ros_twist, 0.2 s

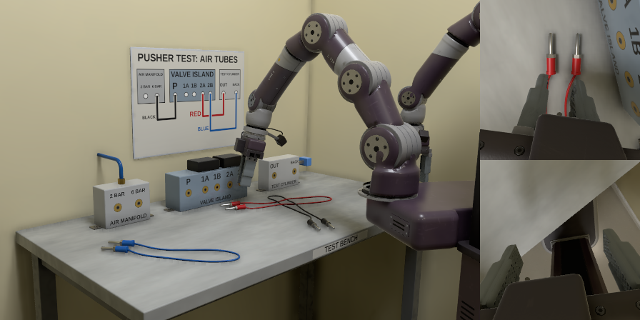R 287 1 94, 0 0 -100, 0 -100 0, 94. L 410 435 80, -1 22 -98, 100 0 -1, 28. Base. Camera -932 766 393, 96 -23 -18, -23 -97 1

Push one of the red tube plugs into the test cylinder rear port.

right_twist: {linear: {x: 0.002, y: 0.000, z: -0.001}, angular: {x: 0.00, y: 0.00, z: 0.00}}
right_gripper: {position: 0.094}
left_twist: {linear: {x: 0.096, y: -0.004, z: -0.025}, angular: {x: 0.08, y: 0.03, z: 0.55}}
left_gripper: {position: 0.028}
cmd_vel: {linear: {x: 0.000, y: 0.000}, angular: {z: 0.00}}
